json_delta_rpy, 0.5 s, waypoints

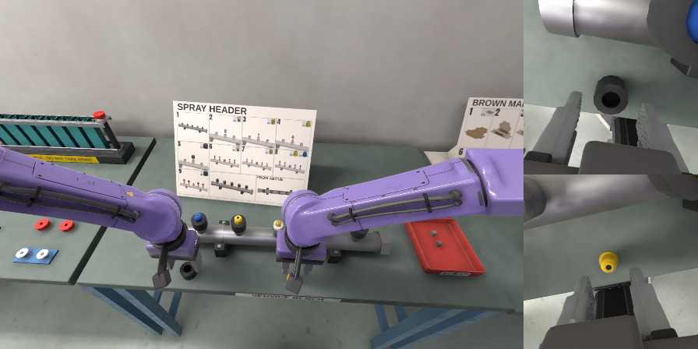R 367 -53 71, -1 -1 -100, 0 -100 1, 38. L 361 213 56, 0 0 -100, 0 -100 0, 57. Base. Head 5 46. Camera 130 7 623, 69 5 -72, 8 -100 0

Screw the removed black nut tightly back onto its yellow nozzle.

{"right": {"position": {"x": 0.3, "y": 2.4, "z": -23.1}, "rotation": {"roll": 0.5, "pitch": -0.1, "yaw": 0.0}}, "left": {"position": {"x": 0.0, "y": -0.4, "z": 0.0}}}
